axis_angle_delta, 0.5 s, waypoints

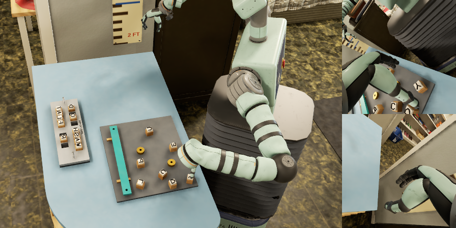R 542 -171 163, 0 1 -100, 100 0 0, 47, tips 12 10 104, 17 70 105, 4 69 105. L 161 455 107, 0 0 -100, -18 98 0, 81, tips 13 10 103, 18 -89 104, 3 -89 105. Base. Camera 41 1379 1308, 16 -67 -72, -95 -31 8

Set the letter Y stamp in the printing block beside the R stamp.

right position: 0.0 0.0 0.0; gripper: 4.7; thumb: 0.0 0.0 0.0; index: 0.0 -0.1 0.0; middle: 0.0 0.0 0.0
left position: 0.1 0.0 -1.9; gripper: 4.7; thumb: 0.0 -2.2 0.1; index: 0.0 2.2 0.1; middle: 0.0 2.2 0.0
base: 0.0 0.0 0.0
